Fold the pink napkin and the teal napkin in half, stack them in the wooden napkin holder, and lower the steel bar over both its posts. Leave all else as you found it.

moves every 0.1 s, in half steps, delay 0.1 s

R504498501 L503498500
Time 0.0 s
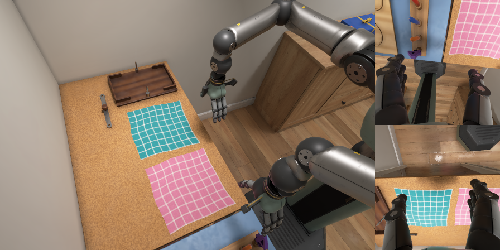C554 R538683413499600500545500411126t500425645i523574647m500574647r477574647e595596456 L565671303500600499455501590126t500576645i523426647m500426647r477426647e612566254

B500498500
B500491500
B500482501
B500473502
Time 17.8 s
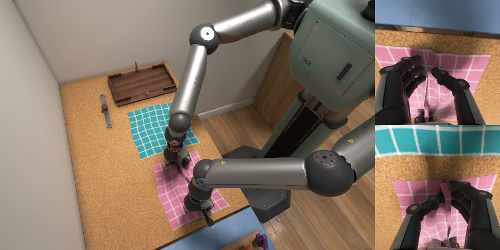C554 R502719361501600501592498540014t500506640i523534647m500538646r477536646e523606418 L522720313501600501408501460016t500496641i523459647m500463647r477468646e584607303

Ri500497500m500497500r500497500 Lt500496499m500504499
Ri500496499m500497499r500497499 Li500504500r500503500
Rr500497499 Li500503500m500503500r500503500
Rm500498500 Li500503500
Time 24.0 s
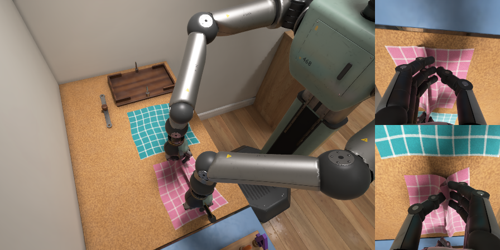C554 R502708361501600500592499540006t500508640i523528646m500532646r477529646e521598422 L522709313500600500408500460000t500506645i523486646m500491647r477495647e585599299

R506502502499500504500t500497500i500499500m500498500r500499500 L511502509499500504500t500504500i500503500m500499499r500495500
R506502502499500504500t500487503i500495500m500493500r500495500 L511502509499500504500t500505500i500499500m500496500r500495500
R506502502497500503500t500476505i500492501m500489501r500491501 L512502507m500498500r500498500
R506502502497500503500t500475504i500495501m500493501r500494501 L511502509497500503500t500506500i500495500m500495500r500495500
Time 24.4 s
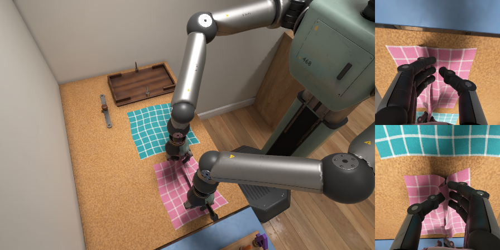C554 R502709361499600500592501540006t500506640i523527646m500530646r477528646e520598423 L524709315498600499408498460005t500512645i523489646m500489646r477489647e587599297

R504502501499500504500i500494501m500492501r500493501 L511502509499500504500t500502500i500498500m500498500r500498500
R506502502499500504500t500486501i500499500m500498500r500499500 L511502509499500504500t500505500i500496500m500495500r500495500
R505502504t500494500i500497500m500496499r500497500 L512502507497500503500t500502500i500498500m500498500r500498500
R505502504497500503500t500494500i500502500m500502499r500502500 L512502507497500503500t500505500i500495500m500495500r500495500
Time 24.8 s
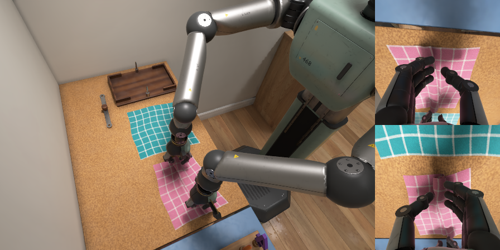C554 R503710361496600498592504540021t500482645i523521647m500521647r477521647e520599424 L526710316496600498409496460013t500516645i523485646m500485647r477486647e588599295

R505502504t500497500i500501500m500501500r500501500 L511502509499500504500t500502500i500498500m500498500r500498500
R504502501499500504500t500494500i500505500m500505500r500505500 L511502509t500505500i500495500m500495500r500495500
R504502501499500504500t500497500i500502500m500502500r500502500 L512502507499500504500t500502500i500498500m500498500r500498500
R506502502499500504500t500495500i500505500m500505500r500505500 L512502507t500505500i500495500m500495500r500495500
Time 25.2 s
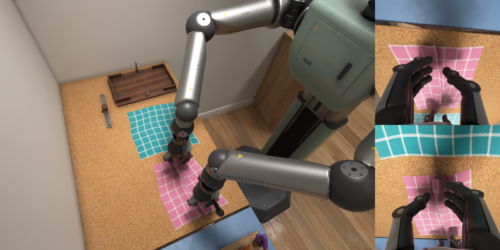C554 R504710362494600497592507540027t500477645i523522647m500522647r477522647e520599425 L528711318494600497409493460021t500520645i523482646m500481647r477482647e590600294

R506502502497500503500t500498500i500502500m500502500r500502500 L512502510497500503500t500502500i500498500m500498500r500498500
R506502502497500503500t500495500i500505500m500505500r500505500 L511502509497500503500t500505500i500495500m500495500r500495500
R505502504499500504500t500498500i500502500m500502500r500502500 L511504509499500504500t500502500i500498500m500498500r500498500
R505502504499500504500t500495500i500505500m500505500r500505500 L512504507499500504500t500505500i500496500m500496500r500495500
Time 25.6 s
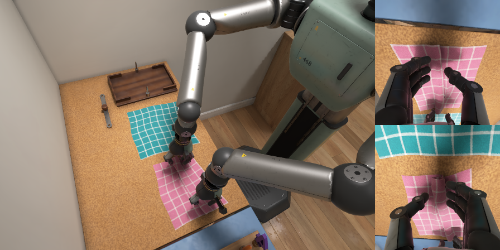C554 R504711362491600496591510540035t500473645i523526647m500526647r477526647e519599426 L530712320491599496409490460028t500524645i523478646m500478647r477478647e591600292

R504502501t500498500i500502500m500502500r500502500 L512502507t500502500i500499500m500499500r500498500
R504502501497500503500t500495500i500505500m500505500r500505500 L511502509497500503500t500505500i500496500m500496500r500496500
R503502503t500492500i500507500m500507500r500507500 L509502508t500507500i500493500m500493500r500493500
Rt500490500i500510500m500510500r500510500 Lt500510500i500490500m500490500r500490500
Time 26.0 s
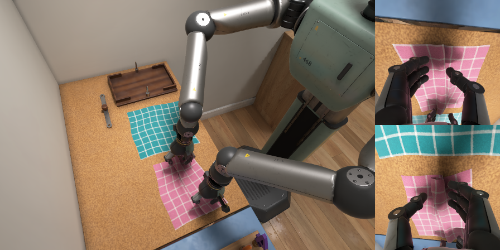C554 R505712362489599495591512540043t500469645i523530647m500530647r477530647e519600427 L532713321488599495409487460035t500527645i523475647m500475647r477474647e592600291

R502498501t500488500i500511500m500511500r500511500 Lt500512500i500488500m500488500r500489500
Rt500487500i500512500m500512500r500512500 Lt500513500i500488500m500488500r500488500
Rt500487500i500512500m500512500r500512500 Lt500513500i500488500m500488500r500488500
Rt500487500i500512500m500512500r500512500 Lt500513500i500488500m500488500r500488500
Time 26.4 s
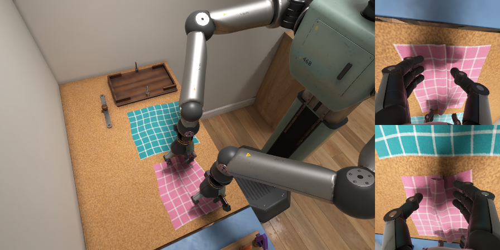C554 R505712362489599495591513540066t500458645i523541647m500541647r477542647e519600427 L532713321488599494409487460058t500538646i523462647m500462647r477462647e592601291

Rt500487500i500512500m500512500r500512500 Lt500513500i500488500m500488500r500488500
Rt500490500i500509500m500510500r500509500 Lt500513500i500488500m500488500r500488500
Rr500506499 Lt500511500i500490500m500490500r500490500
Lt500507499
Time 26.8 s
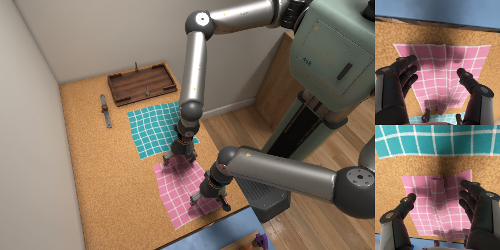C554 R505712362489599495591513540094t500444645i523555647m500555647r477555647e519600427 L532713321488599494409487460086t500552646i523448647m500448647r477448647e592601291

hold
hold
R502510501 L502508501
R502520501 L502520501
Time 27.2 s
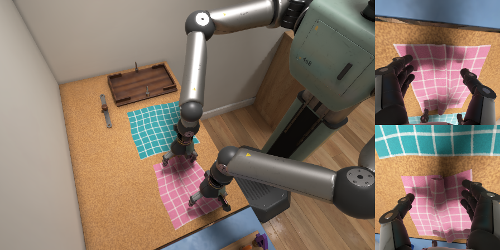C554 R505712362489599495591513540099t500441645i523557647m500558647r477558646e519600427 L532713321488599494409487460098t500558645i523442647m500442647r477442647e592601291

R502524501 L502526501
R505522504 L503522500
R516514508 L510514503
R528506513 L516506506
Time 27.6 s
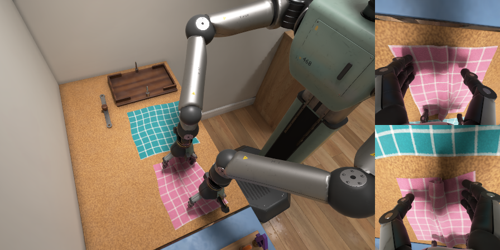C554 R505717362489599495591513539099t500441645i523557647m500558647r477558646e520603427 L532718322488599494409487460099t500559645i523442647m500442647r477442647e592604292

R536504517i500502499 L524506509r500499499
R540504520 L527506512m500498499r500497499
R543504520i500505499m500504499 L527506512m500496499r500495499
R542504519i500504499m500507499 L527506512i500495499m500494499r500496499
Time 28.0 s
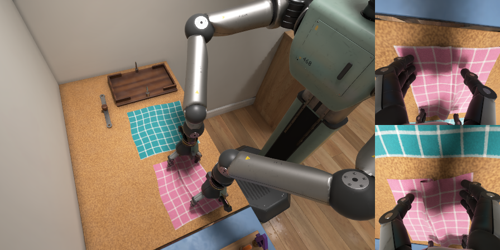C554 R511718365489599494591513539094t500441645i523556647m500553647r477558646e519603429 L535718323488599495409487460095t500559645i523446647m500446647r477444647e593604291

R540504520i500502500m500509499 L527506512i500492499m500494499
R542504522i500501500m500510498 L528506510i500490499m500494499r500497500
R542504522m500511498e499500504 L528504510i500489499m500493499
R542504522m500511498 L528504510i500488498m500493499
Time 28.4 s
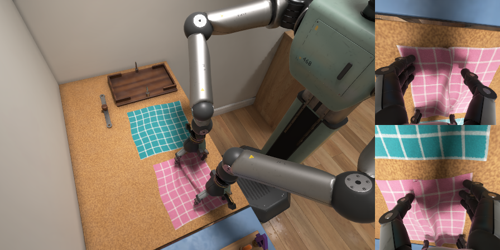C554 R519718368489599494591513539095t500441645i523558646m500553647r477558646e518604432 L539718325488599494409487460097t500559645i523448647m500445647r477441646e594604290

R540502520 L528506510i500488498
R540502520i500505500m500499501 L526504509i500489498m500501500
R537496518i500506499m500496501r500503500 L524498509i500492499m500503501
R531488516t500501500i500505500m500494502r500502501 L520490507t500499500i500498500m500504501r500494499e500488497
